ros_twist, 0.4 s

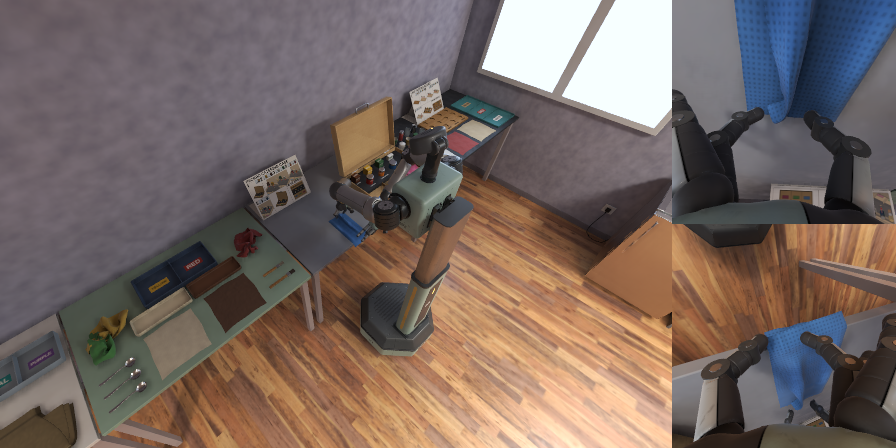R 347 4 28, 17 31 -94, -1 95 31, 37, tips 0 -28 145, 23 102 129, 0 27 146, -23 98 133. L 597 35 39, 16 1 -99, -3 100 0, 46, tips 0 33 145, 23 -103 129, 0 -31 147, -23 -99 132. Base. Camera -470 998 1618, 49 -42 -76, -66 -75 -1

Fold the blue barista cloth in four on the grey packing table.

right_twist: {linear: {x: -0.002, y: -0.004, z: 0.026}, angular: {x: 0.00, y: 0.00, z: 0.00}}
right_gripper: {position: 0.044}
right_thumb: {thumb_x: 0.000, thumb_y: -0.010, thumb_z: 0.000}
right_index: {index_x: 0.000, index_y: 0.000, index_z: 0.000}
right_middle: {middle_x: 0.000, middle_y: 0.006, middle_z: 0.000}
right_ring: {ring_x: 0.000, ring_y: 0.002, ring_z: -0.002}
left_twist: {linear: {x: 0.002, y: 0.001, z: 0.029}, angular: {x: 0.00, y: 0.00, z: 0.00}}
left_gripper: {position: 0.054}
left_thumb: {thumb_x: 0.000, thumb_y: 0.009, thumb_z: 0.000}
left_index: {index_x: 0.000, index_y: 0.000, index_z: 0.000}
left_middle: {middle_x: 0.000, middle_y: -0.009, middle_z: 0.000}
left_ring: {ring_x: 0.000, ring_y: -0.003, ring_z: -0.002}
cmd_vel: {linear: {x: 0.000, y: 0.000}, angular: {z: 0.000}}
